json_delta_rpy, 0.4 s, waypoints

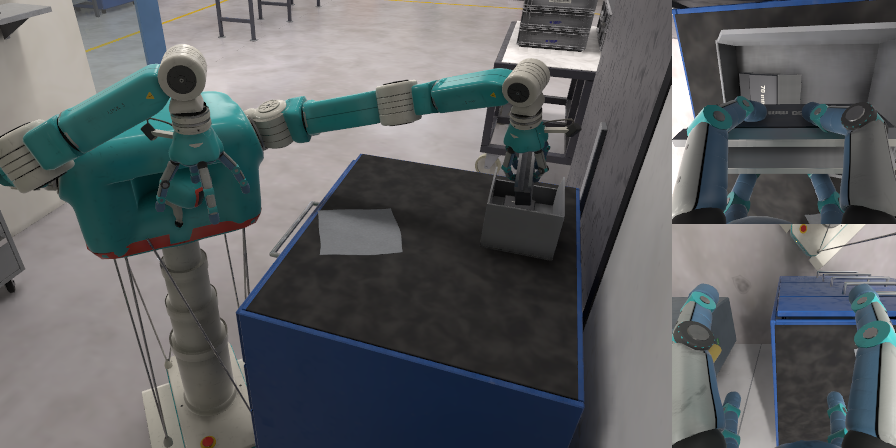R 418 25 219, 0 0 -100, 0 100 0, 126, tips 0 -73 123, 72 0 123, 0 72 123, -72 0 123. L 474 691 147, -6 29 -96, 100 1 -6, 42, tips 0 29 122, 29 0 123, 0 -26 123, -26 0 122. Camera 1213 -86 673, -76 34 -55, 41 91 0

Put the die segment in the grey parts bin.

{"right": {"position": {"x": -0.5, "y": -0.7, "z": -0.5}, "rotation": {"roll": 0.1, "pitch": -0.1, "yaw": 0.0}}, "left": {"position": {"x": -1.3, "y": -0.5, "z": -62.3}, "rotation": {"roll": -3.5, "pitch": 3.6, "yaw": 0.0}, "grip": 0.22, "thumb": {"thumb_x": 0.0, "thumb_y": -27.2, "thumb_z": -13.9}, "index": {"index_x": -40.2, "index_y": 0.0, "index_z": -26.4}, "middle": {"middle_x": 0.0, "middle_y": 39.4, "middle_z": -26.6}, "ring": {"ring_x": 37.3, "ring_y": 0.0, "ring_z": -25.2}}}
